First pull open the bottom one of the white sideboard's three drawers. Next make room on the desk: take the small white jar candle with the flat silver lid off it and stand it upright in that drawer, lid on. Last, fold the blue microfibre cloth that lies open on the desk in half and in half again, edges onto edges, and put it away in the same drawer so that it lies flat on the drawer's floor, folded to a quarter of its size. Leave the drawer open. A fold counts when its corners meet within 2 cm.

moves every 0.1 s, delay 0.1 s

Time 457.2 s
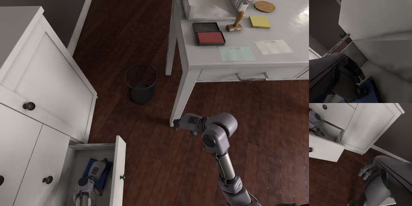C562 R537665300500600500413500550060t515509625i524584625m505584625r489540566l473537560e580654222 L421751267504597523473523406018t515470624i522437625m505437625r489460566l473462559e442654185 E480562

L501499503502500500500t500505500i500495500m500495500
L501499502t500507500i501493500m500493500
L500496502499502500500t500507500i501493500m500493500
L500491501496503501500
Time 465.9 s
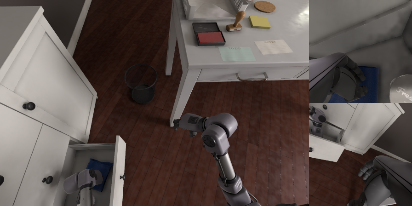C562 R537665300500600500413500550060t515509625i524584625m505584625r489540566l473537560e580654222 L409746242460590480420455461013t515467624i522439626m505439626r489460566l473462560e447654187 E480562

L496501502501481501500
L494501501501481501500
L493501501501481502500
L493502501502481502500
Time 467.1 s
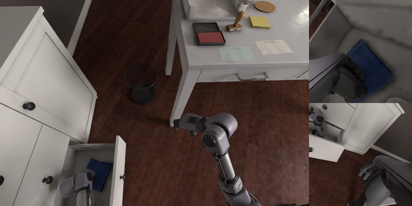C562 R537665300500600500413500550060t515509625i524584625m505584625r489540566l473537560e580654222 L402748243481590460475456414013t515467624i522439626m505439626r489460566l473462560e444654186 E480562

L479504496501492501500
L479504495500495500500
L483504494
L489504495500499500500
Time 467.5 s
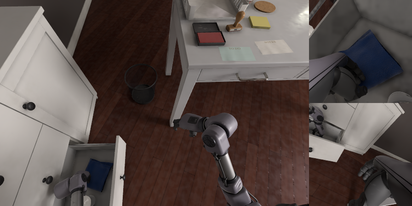C562 R537665300500600500413500550060t515509625i524584625m505584625r489540566l473537560e580654222 L393749241486590458487456411013t515467624i522439626m505439626r489460566l473462560e439653188 E480562

L496504497
L499504498
L500503499
L499502499
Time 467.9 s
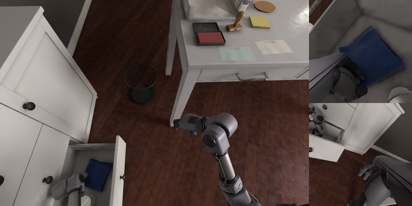C562 R537665300500600500413500550060t515509625i524584625m505584625r489540566l473537560e580654222 L392751240487590458488457411013t515467624i522439626m505439626r489460566l473462560e436652189 E480562

L499501498
L499500497
L499500496
L499500496
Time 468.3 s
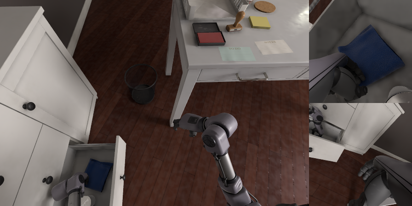C562 R537665300500600500413500550060t515509625i524584625m505584625r489540566l473537560e580654222 L391751240486590458488457411013t515467624i522439626m505439626r489460566l473462560e436652189 E480562

hold
L500500499
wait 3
L500499501
L500498502
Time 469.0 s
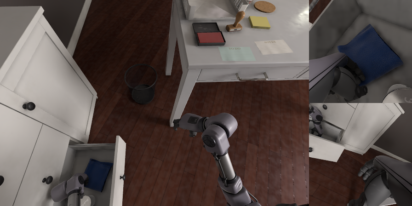C562 R537665300500600500413500550060t515509625i524584625m505584625r489540566l473537560e580654222 L391751239486590458488457411013t515467624i522439626m505439626r489460566l473462560e436652188 E480562

L501497503
L502498504
L502500504
L501502504
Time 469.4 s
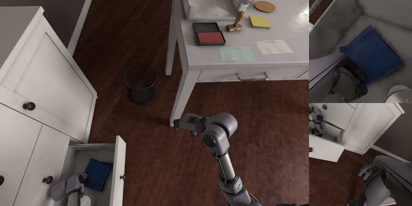C562 R537665300500600500413500550060t515509625i524584625m505584625r489540566l473537560e580654222 L391750240486590458488457411013t515467624i522439626m505439626r489460566l473462560e436652188 E480562

L500503502
L500503500
L500503498
L499501497
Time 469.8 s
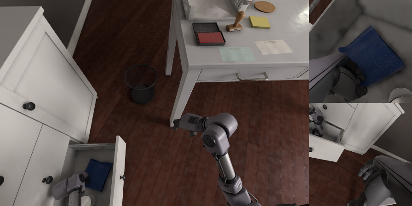C562 R537665300500600500413500550060t515509625i524584625m505584625r489540566l473537560e580654222 L392752241486590458488456411013t515467624i522439626m505439626r489460566l473462560e436652189 E480562

L499500497
L498500496
hold
L499500497
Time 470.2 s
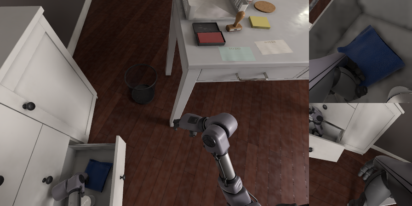C562 R537665300500600500413500550060t515509625i524584625m505584625r489540566l473537560e580654222 L391752239486590458488457411013t515467624i522439626m505439626r489460566l473462560e436652189 E480562

hold
hold
Li500500499
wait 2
L500499500
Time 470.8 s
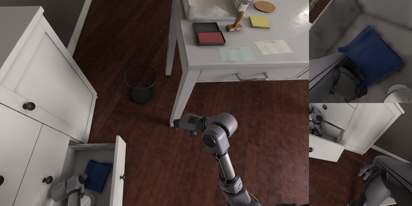C562 R537665300500600500413500550060t515509625i524584625m505584625r489540566l473537560e580654222 L391752239486590458488457411013t515467624i522439625m505439626r489460566l473462560e436652188 E480562

L500498501t500501500i500499501m500499500
L502496502500498500500
L504494505501496500500t500502500i500498500m500498499
L506493511502491499500t500502500i500498500m500498500
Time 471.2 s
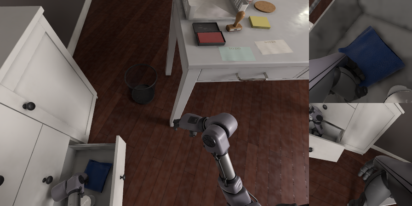C562 R537665300500600500413500550060t515509625i524584625m505584625r489540566l473537560e580654222 L391751239487590458488457411014t515468624i522438625m505439626r489460566l473462560e436652188 E480562

L508494516504487499500i500499500
L508494519505483499500t500502500i500498500m500497500
L507495519505481499500m500498500
L503497519505481500500t500503500i500497500m500497500
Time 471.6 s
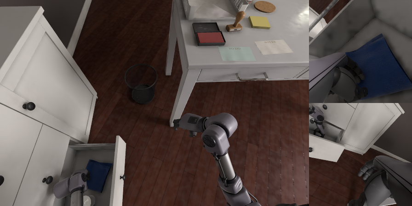C562 R537665300500600500413500550060t515509625i524584625m505584625r489540566l473537560e580654222 L395748246497592461507462408019t515470624i522436625m505436625r489460566l473462560e439653188 E480562

L499498519505481501500t500502500i500498500m500499500
L497498518505480501500t500503500i500497500m500498500
L496499517505480501500i500499500
L496500517504481502500t500503500i500498500m500497500
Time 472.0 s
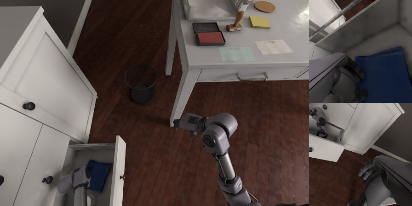C562 R537665300500600500413500550060t515509625i524584625m505584625r489540566l473537560e580654222 L395747253505594467530467410024t515473624i522434625m505434625r489460566l473462560e441653191 E480562

L496499517504480502500t500501500m500498500
L496499518505480502500t501502500i500497500m500497500
L496499517505481502500i500498500m500499500
L496499517504481502500t500503500i500497500m500498500
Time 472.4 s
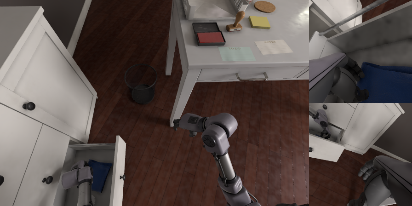C562 R537665300500600500413500550060t515509625i524584625m505584625r489540566l473537560e580654222 L393747261512597477558475422029t515475624i522431625m505430625r489460566l473462560e442653196 E480562

L496500517504481502500t500502500i500499500
L497500517505481502500t500502500i500498500m500498500
L497499515505482502500i500499500
L497499511503487501500
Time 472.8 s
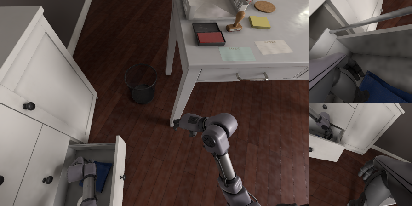C562 R537665300500600500413500550060t515509625i524584625m505584625r489540566l473537560e580654222 L392747268514598486575480437033t515477624i523429625m505429625r489460566l473462560e444653203 E480562

L498500508502491501500
L499500504
L500500501500498500500
hold
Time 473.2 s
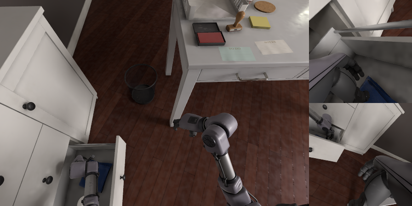C562 R537665300500600500413500550060t515509625i524584625m505584625r489540566l473537560e580654222 L391747272515599491584483448034t515478624i523428625m505428625r489460566l473462560e444652206 E480562

hold
L500502500
L500503500501499501500
L500506499501497502500
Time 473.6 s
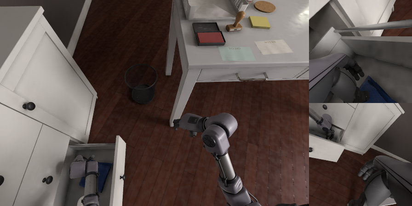C562 R537665300500600500413500550060t515509625i524584625m505584625r489540566l473537560e580654222 L391747272515598491584483448035t515478624i523428625m505428625r489460566l473462560e444652207 E480562

L500508499501496502500
L500509500501496502500
L499509500502496503500t500498500i500501500m500502500
L500509499502496503500t500497500
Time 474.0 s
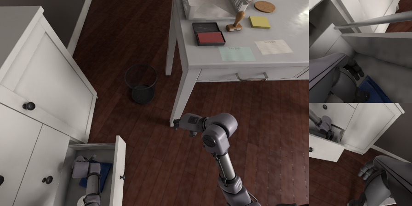C562 R537665300500600500413500550060t515509625i524584625m505584625r489540566l473537560e580654222 L391750272512599493587486453034t515478624i523428625m505428625r489460566l473462560e444651209 E480562

L501508499501496502500t500493499i500503500m500504499r500500498l500500498
L501505499t500498500m500502500r500501500l500501500
L502503500500499499500t500499500i500501500m500501500
L502501500t500496499i500502499m500503499r500500499l500500499
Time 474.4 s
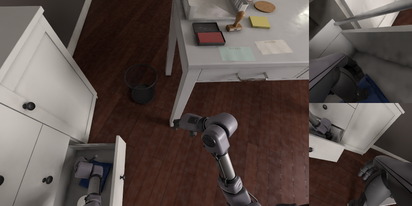C562 R537665300500600500413500550060t515509625i524584625m505584625r489540566l473537560e580654222 L391753271510599495589489456027t515473624i522431625m505432625r489460566l473463559e443650212 E480562

L502500499499500498500t500499500i500503500m500503500r500499500l500499500
L502500498t500497500i500504500m500504500
L502500499m500503501r500500501l500500501
L503500498499500499500i500504500m500504500
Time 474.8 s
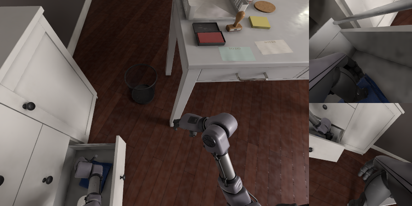C562 R537665300500600500413500550060t515509625i524584625m505584625r489540566l473537560e580654222 L392753271512599494589486457022t515471624i522433625m505434625r489460565l473462559e444651212 E480562

L503500498t500497500i500504500m500505500
L503500499i500504500m500505500
L503499499i500504500m500505500
L502499499500500499500t500497500i500504500
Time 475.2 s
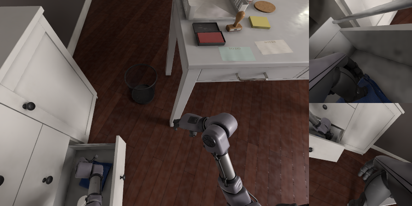C562 R537665300500600500413500550060t515509625i524584625m505584625r489540566l473537560e580654222 L393753271513599494589485457013t515468624i522438625m505441625r489460566l473462559e444651211 E480562

L502500499i500504500m500504500
Lt500497500i500505500m500505500
L501500500t500497500i500505500m500505500
L502499499t500497501i500505500m500505500
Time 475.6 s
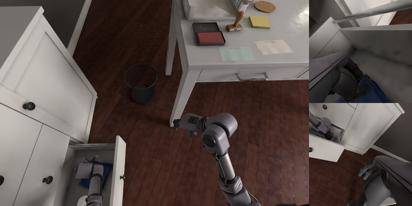C562 R537665300500600500413500550060t515509625i524584625m505584625r489540566l473537560e580654222 L394753270514599493589485457007t515466624i521443625m505445626r489460566l473462559e445651210 E480562

Lt500496501i499506500m500506500
Lt500494500i499506500m500506500
Lt500491499i499508498m500506499
L500499500i499506498m500505497
